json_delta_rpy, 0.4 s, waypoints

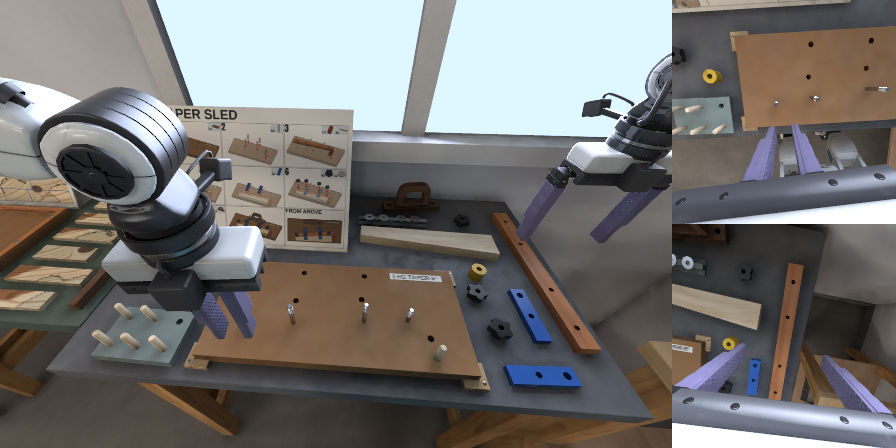R 502 -403 112, 0 0 -100, 0 -100 0, 128. L 309 146 105, 0 -1 -100, 5 -100 1, 26. Base. Camera 153 3 440, 74 3 -67, 3 -100 0

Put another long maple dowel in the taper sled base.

{"right": {"position": {"x": -0.1, "y": -0.1, "z": 0.1}, "rotation": {"roll": -0.1, "pitch": 0.0, "yaw": 0.0}}, "left": {"position": {"x": 0.5, "y": 130.6, "z": -9.7}, "rotation": {"roll": 0.6, "pitch": 0.1, "yaw": 0.0}}}
